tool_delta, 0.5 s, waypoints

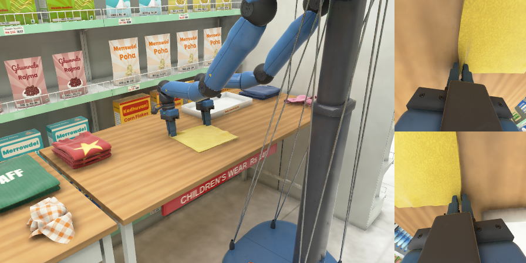R 43 638 1587, 12 98 -15, -59 20 78, 11. L -129 638 1455, 12 98 -16, 59 -20 -78, 11. Base. Camera 1454, -1 40 92, 100 1 0

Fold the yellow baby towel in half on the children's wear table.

R501496502504500500497 L500504501497500500491 B500500500
